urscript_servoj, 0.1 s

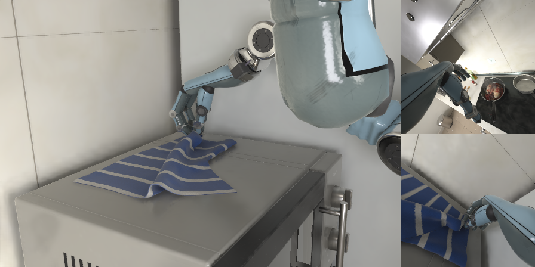R joints 0 53 55 84 32 -78 1, 321 -751 1304, -1 0 -100, 68 -74 0, 0, tips 15 86 124, 24 98 127, 6 100 127, -11 94 122, -28 97 106. L joints 98 42 -56 107 61 -101 79, 514 -19 1519, 0 0 -100, -100 0 0, 108, tips 16 -23 126, 25 -155 127, 7 -155 127, -11 -156 122, -28 -156 103. Torso joints 707. Camera 485 45 1523, -21 -94 -27, -98 22 -2
servoj([0.0083, 0.9218, 0.9557, 1.4591, 0.5621, -1.3578, 0.0239]) # right
rq_move(255) # right
set_thumb([0.015, 0.086, 0.124]) # right
set_index([0.024, 0.098, 0.127]) # right
set_middle([0.006, 0.100, 0.127]) # right
set_ring([-0.011, 0.094, 0.122]) # right
set_little([-0.028, 0.097, 0.106]) # right
servoj([1.7029, 0.7279, -0.9687, 1.8671, 1.0632, -1.7630, 1.3718]) # left
rq_move(0) # left
set_thumb([0.016, -0.023, 0.126]) # left
set_index([0.025, -0.155, 0.127]) # left
set_middle([0.007, -0.155, 0.127]) # left
set_ring([-0.011, -0.156, 0.122]) # left
set_little([-0.028, -0.156, 0.103]) # left
set_torso([0.707])

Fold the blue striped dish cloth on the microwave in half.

servoj([0.0096, 0.9256, 0.9566, 1.4570, 0.5623, -1.3578, 0.0238]) # right
rq_move(230) # right
set_thumb([0.016, 0.073, 0.126]) # right
set_index([0.024, 0.108, 0.127]) # right
set_middle([0.006, 0.109, 0.127]) # right
set_ring([-0.011, 0.108, 0.123]) # right
set_little([-0.028, 0.110, 0.107]) # right
